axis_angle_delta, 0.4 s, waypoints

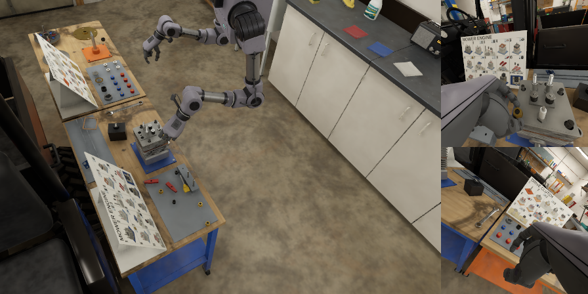R 380 -269 158, -1 0 -100, 98 17 -1, 19, tips 15 22 124, 23 71 125, 5 43 74, -11 40 66, -27 37 60. L 414 307 171, 24 -35 -91, -69 -71 9, 11, tips 15 -28 124, 22 -65 126, 5 -43 74, -11 -40 66, -27 -38 60. Base. Camera 526 1228 1256, -25 -57 -78, -95 29 9

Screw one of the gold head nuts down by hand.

right position: 0.0 0.0 0.0; thumb: 0.0 0.0 -0.1; index: -0.1 0.0 0.0; middle: 0.0 0.0 -0.1; ring: 0.0 0.0 -0.1; little: 0.0 0.0 0.0
left position: -1.5 0.9 0.0; rotation: 0.14 -0.03 -0.99 0.1; gripper: 1.1; thumb: 0.0 0.0 0.0; index: 0.0 0.0 0.0; middle: 0.0 0.0 0.0; ring: 0.0 -0.1 -0.1; little: 0.0 0.0 0.0
base: 0.0 0.0 0.0
